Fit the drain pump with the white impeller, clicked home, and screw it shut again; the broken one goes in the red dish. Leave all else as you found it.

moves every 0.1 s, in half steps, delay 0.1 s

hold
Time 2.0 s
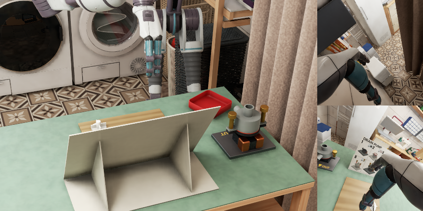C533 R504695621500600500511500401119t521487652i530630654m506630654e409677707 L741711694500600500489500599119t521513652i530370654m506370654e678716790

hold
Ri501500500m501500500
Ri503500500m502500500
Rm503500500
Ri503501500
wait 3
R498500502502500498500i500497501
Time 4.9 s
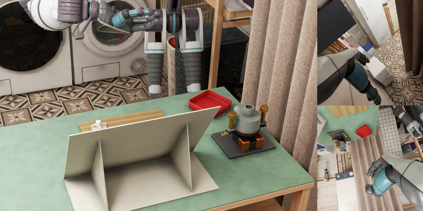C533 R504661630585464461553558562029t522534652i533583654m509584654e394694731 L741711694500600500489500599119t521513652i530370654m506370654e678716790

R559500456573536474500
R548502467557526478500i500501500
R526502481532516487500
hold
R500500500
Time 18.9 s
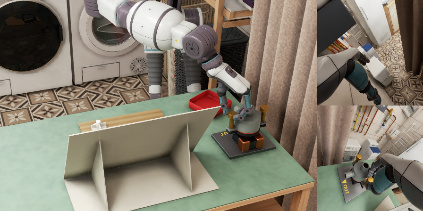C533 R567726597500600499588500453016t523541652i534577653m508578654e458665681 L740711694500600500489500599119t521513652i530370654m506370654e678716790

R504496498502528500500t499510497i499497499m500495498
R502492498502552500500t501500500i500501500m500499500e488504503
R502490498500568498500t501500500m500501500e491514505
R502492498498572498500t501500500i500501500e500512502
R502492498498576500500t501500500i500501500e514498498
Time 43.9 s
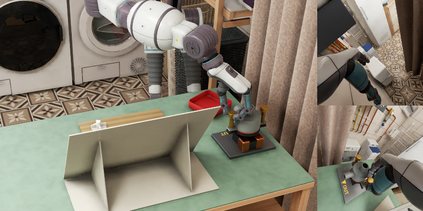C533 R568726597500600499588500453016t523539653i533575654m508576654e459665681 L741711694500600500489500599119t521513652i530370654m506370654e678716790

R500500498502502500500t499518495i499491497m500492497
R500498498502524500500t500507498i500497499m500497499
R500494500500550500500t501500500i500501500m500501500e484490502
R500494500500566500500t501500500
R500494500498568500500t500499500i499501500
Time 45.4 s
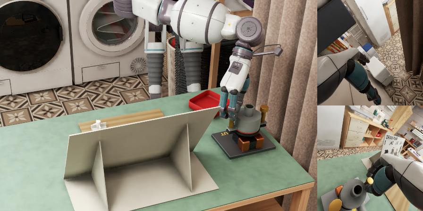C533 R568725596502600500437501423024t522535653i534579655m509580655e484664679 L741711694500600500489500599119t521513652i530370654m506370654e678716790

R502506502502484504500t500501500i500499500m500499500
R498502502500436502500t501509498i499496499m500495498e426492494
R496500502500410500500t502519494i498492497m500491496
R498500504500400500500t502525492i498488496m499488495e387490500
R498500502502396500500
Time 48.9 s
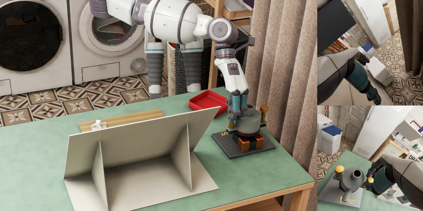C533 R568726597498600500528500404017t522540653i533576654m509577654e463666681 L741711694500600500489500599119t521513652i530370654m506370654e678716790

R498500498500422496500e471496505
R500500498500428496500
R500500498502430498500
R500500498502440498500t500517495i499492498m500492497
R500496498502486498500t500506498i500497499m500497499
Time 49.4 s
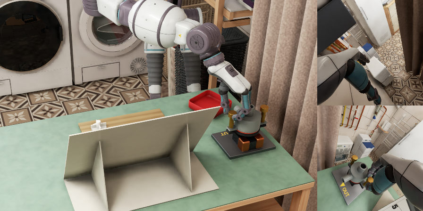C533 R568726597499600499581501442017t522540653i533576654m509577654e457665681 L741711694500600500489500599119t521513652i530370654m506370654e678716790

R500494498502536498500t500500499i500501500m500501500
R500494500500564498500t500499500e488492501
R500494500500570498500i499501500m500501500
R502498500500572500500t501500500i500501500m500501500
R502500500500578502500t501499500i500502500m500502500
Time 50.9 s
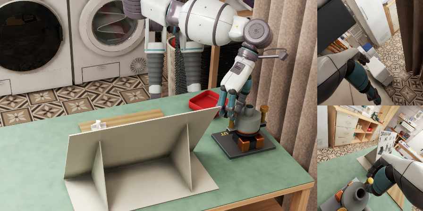C533 R569725596501600499430500429023t521535653i533577654m509579654e491666680 L741711694500600500489500599119t521513652i530370654m506370654e678716790

R496498502500408500500t502521494i499493497m499491496e394492496
R496498502500400500500t502525491i498490496m499488495
R496498502500398498500t501523492
R496498500502400498500i498490497m500489496e407496508
R496498498502406498500i499489497e425484508
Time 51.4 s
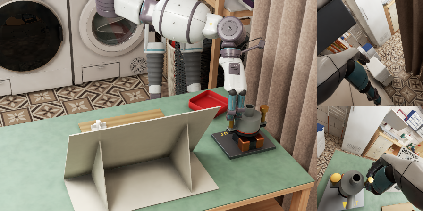C533 R568726597499600499503500400016t523540652i533576653m508578653e469665680 L741711694500600500489500599119t521513652i530370654m506370654e678716790

R496498498502412496500e445480506
R496498498502420496500
R496498498500426496500
R496498498500430498500
R498498496502432498500
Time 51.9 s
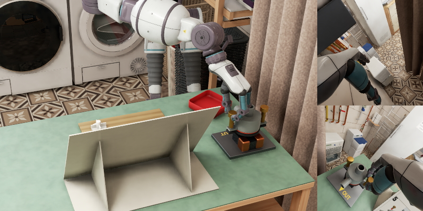C533 R568726597499600499569500428016t523540653i534575654m509577654e457663681 L741711694500600500489500599119t521513652i530370654m506370654e678716790

R498498496502444498500
R498498498502468498500
Rt499522492i498491497
hold
R500498498
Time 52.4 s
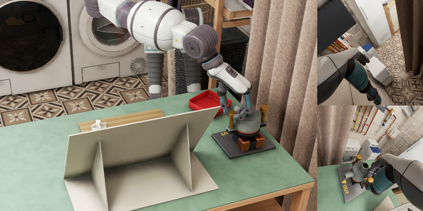C533 R568726597500600500588500453016t523540653i534575654m509577654e459666681 L741711694500600500489500599119t521513652i530370654m506370654e678716790

R500498498500512498500t499512497i499495499m500494498
R500494498500538500500t500501500i500499500m500499500
R500492498500560500500t501500500i500501500m500501500
R500494500500568500500t500500499
R500496500500570500500t500500499i500501499m500501499
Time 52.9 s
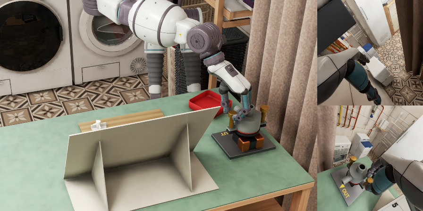C533 R568725597500600500571500430020t523537653i534577654m509578654e457664681 L741711694500600500489500599119t521513652i530370654m506370654e678716790

R502498500500574500500i500501500m500501500
R502500500500580502500t500499500i500501500m500502500
R504502502500586502500i500501500
R504502500500594502500m500501500e574500490
R504502500500600502500
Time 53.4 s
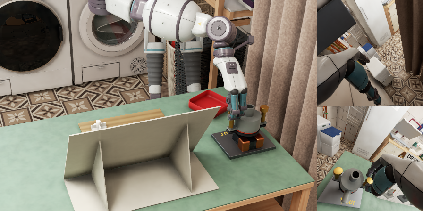C533 R568725597501600501509501400023t523536653i534579654m509581654e462663680 L741711694500600500489500599119t521513652i530370654m506370654e678716790

R504502500500602504500e610502492
R504506500500600504500t499499501i499501501m500499501
R504506500500590504500i499498501m500496501
R502508502502566504500e594502506
R500506504502512504500t499500500i500495500m500495500
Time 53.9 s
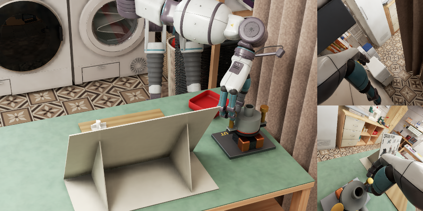C533 R568725596502600499432501427024t522534654i533579655m509579655e487665679 L741711694500600500489500599119t521513652i530370654m506370654e678716790

R500502502500458504500t500508498i500498499m500497498
R498502504500420502500t501517495i499495498m500493496e408494494
R498500504502404500500t502525492i499491496m499490494
R498500502502398500500t501524492i498490496m499489495e389492502
R498498500502398498500
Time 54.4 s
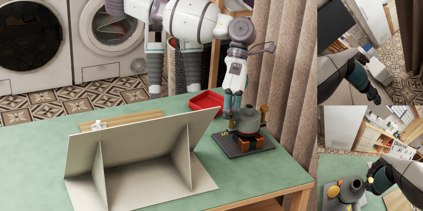C533 R568726597499600500475500403017t523539652i534576654m509577654e477664679 L741711694500600500489500599119t521513652i530370654m506370654e678716790

R498498500502402496500m500489496e414496511
R496498500500408496500e433484509
R496498498500416496500
R498498498500424496500
R498498496502430496500e486506502
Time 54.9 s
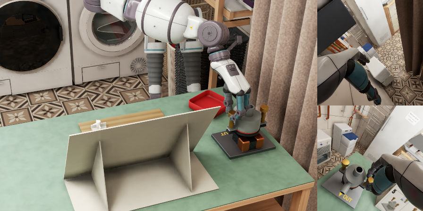C533 R568726597499600499553500415017t523539652i533575653m509577654e458661681 L741711694500600500489500599119t521513652i530370654m506370654e678716790

R498498496502432498500
R498498498502434498500t500520494i499491498m500490496
R498496498500470498500t500509497i500496499m500496498
R500494498500522498500t499500500i499500500m499500500e493520505
R500492500500558498500t500499500i499501500m500501500e489520507
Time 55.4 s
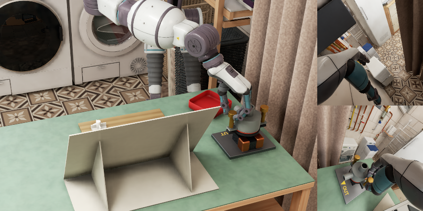C533 R568726597499600499583500445018t523538653i534576654m509577654e458664681 L741711694500600500489500599119t521513652i530370654m506370654e678716790

R500492500500570498500e496510504
R500492500500570500500t500500499i500501500m500501500
R500500500500576500500t500499500i500501500m500501500
R502502500500586502500t500499500i500501499m500502500
R504504500500594502500t500499500m500501500e564500489
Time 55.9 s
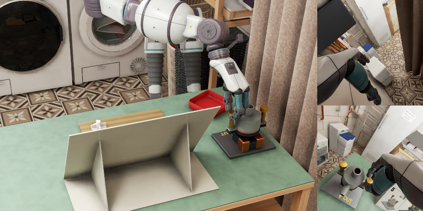C533 R568724597501600500535500406023t523536653i533579654m508579654e458666682 L741711694500600500489500599119t521513652i530370654m506370654e678716790

R504502500500598502500
R502502500500600502500
R504502502500602504500t500501500i500499500e615502496
R504506502502596504500t499499500i501501501m501497500
R504506500502584504500i501500501m501495500
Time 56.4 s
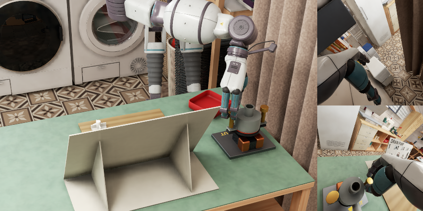C533 R568725596502600499450500413024t523535653i533579653m508580654e478668680 L741711694500600500489500599119t521513652i530370654m506370654e678716790

Rt499498501i501499501
R502504502502488504500i500497501m499500500e496494498
R500502502500440504500i500496500m500500499
R498502504500412502500t500506499i499499500m500496499e398492495
R498502504502400500500t501516496i499496498m500491497
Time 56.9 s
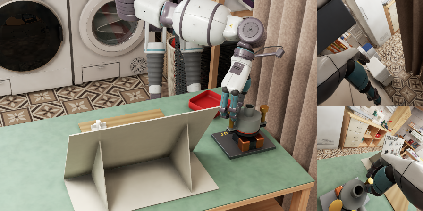C533 R568726596499600499449499414024t522533654i534576655m509578655e486667680 L741711694500600500489500599119t521513652i530370654m506370654e678716790

R498500502502396498500t502524492i498492496m499487495e389494504
R498500502502398498500t502523492i499489496m499488495
R498500502502400496500t501523493i499489497m499487495e419494509
R498500500502406496500e439484507
R498500500502416496500
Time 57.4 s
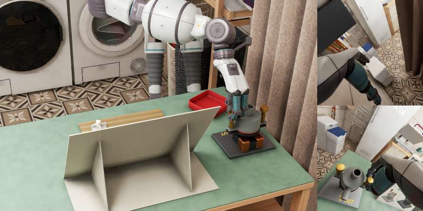C533 R568726597498600500534500406016t523539652i534576654m509575654e462666681 L741711694500600500489500599119t521513652i530370654m506370654e678716790

R498500500502426496500
R500500500502430496500
R500500500502430496500e508510501
R500498500500454498500t500512496i499494498m500493497
R500496500500506498500t500501500i500499500m500499500e498506502
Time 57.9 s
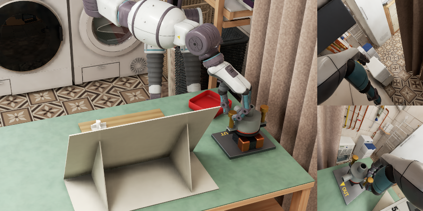C533 R568726596500600499584500445016t523539653i534576654m509575654e457665681 L741711694500600500489500599119t521513652i530370654m506370654e678716790

R500494502502550498500t500499500i500501500m500501500
R500494502502568500500
R502496502500570500500i500501500m500500499
R502500500500574500500t500499500i500501500m500500499
R502500500500582500500t500497500i500503500m500502500
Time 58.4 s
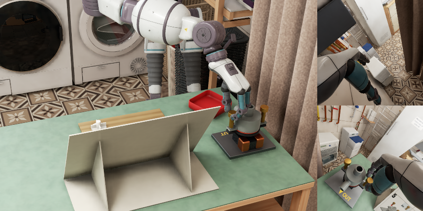C533 R568725597500600500552500415021t523537653i534578655m509578655e457665681 L741711694500600500489500599119t521513652i530370654m506370654e678716790

R502500500500588502500m500502500e551496490
R504500500498596502500
R504500500498600504500t500501500m500501500e594498490
R504500500500604504500t499501500m500502500
R504502498500600504500t499502500i499498500m500498500
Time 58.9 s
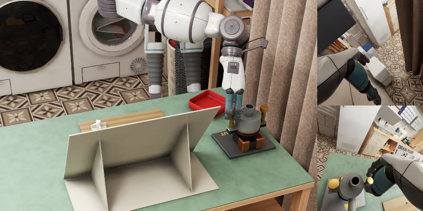C533 R568725597501600500474500404025t523535653i534580655m509580655e470665680 L741711694500600500489500599119t521513652i530370654m506370654e678716790

R502508500500590504500t499504500i499495500m500495500e616504505
R502508500500566504500t499504500e592498506
R500502502500512504500t499504500i500496500m500500499e522494500
R500502504500458504500t501505499i500498499m500496498
R498500502500420502500t502514496i499494498m500491496
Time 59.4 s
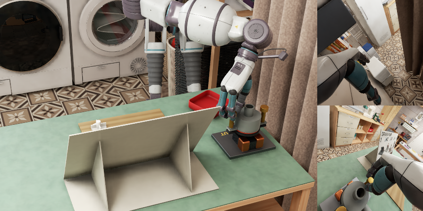C533 R569726596500600500433500426020t521538653i534577655m509579655e491666680 L741711694500600500489500599119t521513652i530370654m506370654e678716790

R496498500502404500500t503522492i498489496m500487495e390492498
R496496500502398498500t502523492i498488496m499487495
R498496500500400498500t501524492i498488496m499487495e397492507
R498496500500404496500
R498496500500408496500e433484507
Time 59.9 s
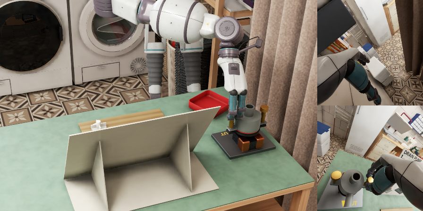C533 R568726597498600500510500401016t523540653i534576654m508576654e467665680 L741711694500600500489500599119t521513652i530370654m506370654e678716790

R498496500502416496500
R498494498500424496500
R498496498502428496500t500522492m500488495e486502502
R498494498502430498500
R498494498500434498500
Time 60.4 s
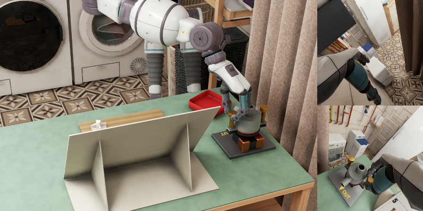C533 R568726597499600500572501431016t523540653i534576654m508576654e456663681 L741711694500600500489500599119t521513652i530370654m506370654e678716790

R500494498500454496500t499521493i498489497m500489496
hold
R500494498502494498500
Rt499520494i498490497m500490496
R500496498500500500500t499518494i498491497
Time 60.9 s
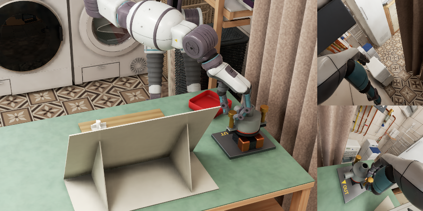C533 R568725597500600500588500453016t523539653i534575655m509576655e458666681 L741711694500600500489500599119t521513652i530370654m506370654e678716790

Rt498517494i498492497m500491496
Rt498517495m500492497
Rt498516495i499493497
R500500500t498517495
hold
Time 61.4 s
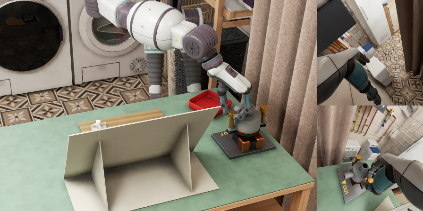C533 R568725597500600500588500453017t523539653i534575654m509576655e459666681 L741711694500600500489500599119t521513652i530370654m506370654e678716790

hold
hold
R500498500500504500500i498493498
R500498500500526500500t499508498i499497499m500496498e492498501
R500496500500552500500t501500500i500501500m500499500
R500496500500566500500t501500500m500501500
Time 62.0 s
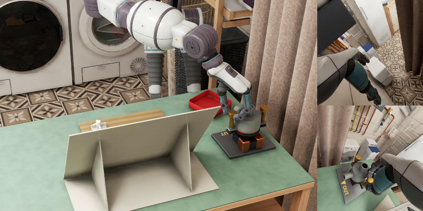C533 R568725597500600500585500447017t522538653i534575654m509577655e458666681 L741711694500600500489500599119t521513652i530370654m506370654e678716790

R500496500500570500500t501500500i500501500
R500498500500572500500t500500499m500501500
R502498500500578502500t500499500i500501500
R502500500500584502500t500497500i500503500m500503500
R504500500500592502500t500496500e564498489
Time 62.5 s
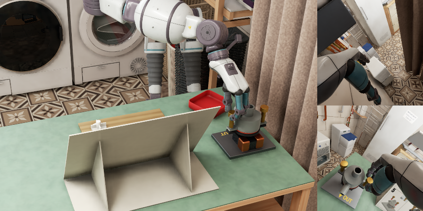C533 R568725597501600500544500410021t522537653i534578654m509579655e459664681 L741711694500600500489500599119t521513652i530370654m506370654e678716790

R502500500500598502500t500498500
R504500500500602504500m500501499
R504500500500602504500t499501500i499500500m500498499e617502497
R502504500500594504500t499504500i499496500m500494499
R502506500500580504500t499505500m500495500
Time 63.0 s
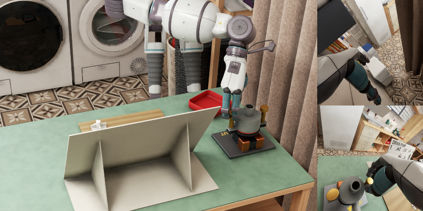C533 R568725596502600500463501407027t522534653i534580654m509581655e479665679 L741711694500600500489500599119t521513652i530370654m506370654e678716790

R500508504502534504500t500505500i500496500m500496500
R500502504502476504500t501506499i500499500m500498499e480494498
R498500502502430504500t502514496i499495498m499492496
R496500502500408502500t502522492i498490496m499488494e396490497
R496500502500400500500t501523492
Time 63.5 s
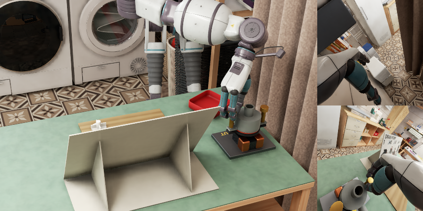C533 R568725596500600500445500416019t522538653i534576654m509577654e484665679 L741711694500600500489500599119t521513652i530370654m506370654e678716790

R496498502502398498500t501523492i499489496m500488495e391492504
R496498502502400498500
R496496500502406496500i498489497e425486508
R498496500500412496500t500523492e445484506
R498496498500420496500
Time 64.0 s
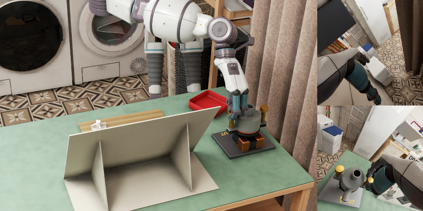C533 R568726597498600500528500404017t523539653i534576654m509577654e461663680 L741711694500600500489500599119t521513652i530370654m506370654e678716790

R498500500502426496500
R498498498502430496500
R498498496502432498500
R498500498502444498500e516512500
R500498500500468498500
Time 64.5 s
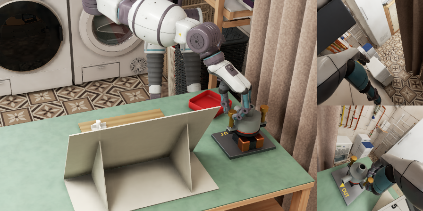C533 R568725597499600499581500441017t522539653i533576654m509577654e457664681 L741711694500600500489500599119t521513652i530370654m506370654e678716790

hold
R500498500t500521494i499490497m499488496
Rt499515496i499493498m499491497
hold
hold
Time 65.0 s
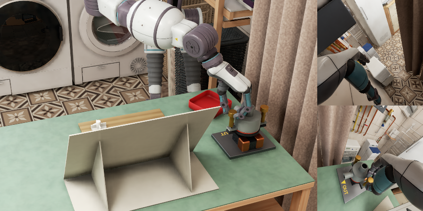C533 R568725596500600499588500453017t522539653i534575654m509577654e459664681 L741711694500600500489500599119t521513652i530370654m506370654e678716790

Ri499494498
hold
R498498502
hold
R498500500
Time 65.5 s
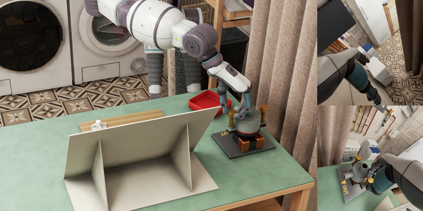C533 R568725597500600499588500453017t521539653i534575654m509577654e458664681 L741711694500600500489500599119t521513652i530370654m506370654e678716790

Rt500514495
hold
R500498500
R498488502t501516495
R498474502
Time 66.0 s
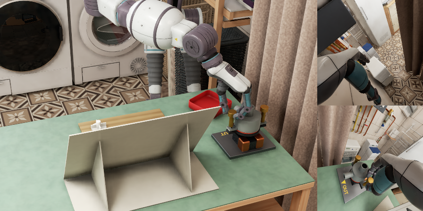C533 R568725597500600499588500453017t521538652i534575654m509577654e458664681 L741711694500600500489500599119t521513652i530370654m506370654e678716790

R498452500
R498434502
R489422511502504500500
R473424525502508500500t501518495i498493498m500489496e453454505
R443448544500514500500t501521494i498491497m500488495
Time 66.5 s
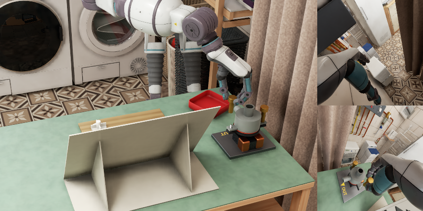C533 R567712597500600500588500452017t521539652i534575654m509577654e456659681 L741711694500600500489500599119t521513652i530370654m506370654e678716790

R419480560500520500500t501523493i498490497m499487495
R413522563502522500500m499487494
R423548556502524500500
R445578544502524500500e434526531
R462596534502524500500e455534525
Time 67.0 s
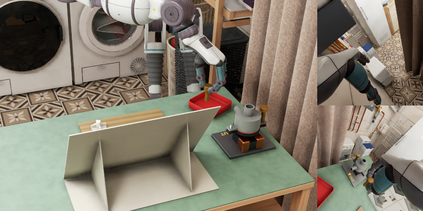C533 R549710611500600499578499438017t521539653i533575654m509577654e432656688 L740711694500600500489500599119t521513652i530370654m506370654e678716790

R471608529502522500500e469544523
R471606527500522500500e475548523
R478596520500514500500e486544517
R487584511500506500500e497538512
R496562504t501520493i499492497m500488495
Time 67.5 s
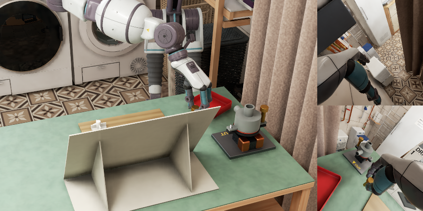C533 R540737618500600500565500424017t521539653i533575654m509577654e424666694 L740711694500600500489500599119t521513652i530370654m506370654e678716790

R500540500t500515496i499494498m500491496
R500526500t501517495i499493498m500490496
R500520502t500512497i499495499m500493497
R500510500t500505499i500498500m500497499
Rt500500499i500500499m499500500
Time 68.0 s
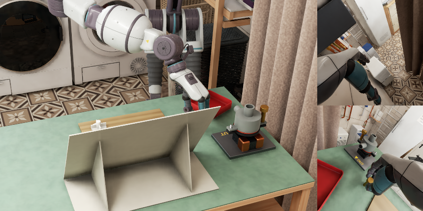C533 R540746619500600500565500424017t521538653i534575654m509577654e425671695 L741711694500600500489500599119t521513652i530370654m506370654e678716790

Rt500500499i500501500m500501500
Rt500500499i500501500
Rt501500500i500502500m500501500
Rt500498501i500503500m500503500
Rt500494501i500508500m500507500
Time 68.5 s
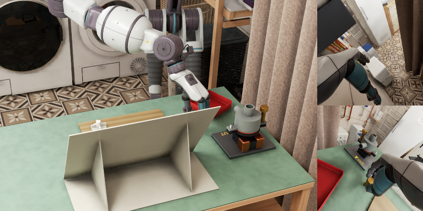C533 R540747619500600500565500424022t521536653i534577654m509579654e425672695 L741711694500600500489500599119t521513652i530370654m506370654e678716790

hold
Rt500497500m500504500
Rm500501500
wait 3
R498484500
R498464498
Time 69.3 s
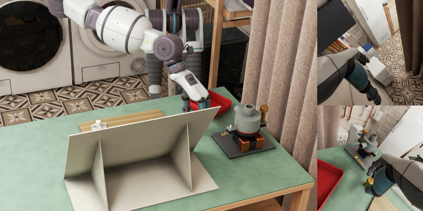C533 R540747619500600500565500424033t521531653i534585654m509585654e425672695 L741711694500600500489500599119t521513652i530370654m506370654e678716790

R498442498
R500428500500502500500t500498500i500502500m500501500e493462493
R504410498500512500500e497454490
R512400497500526500500e508454485
R533400496500536500500
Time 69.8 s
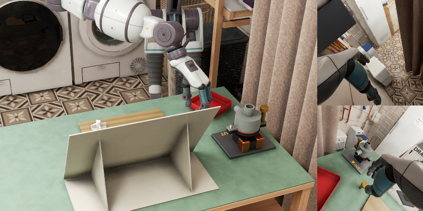C533 R540732618500600500562499422035t521530653i534586654m509586654e423665694 L741711694500600500489500599119t521513652i530370654m506370654e678716790

R555414490502540502500
R584444483502540502500
R605474479500538502500e616490452
R615496478500536502500e630496456
R615498478498536502500e635496462
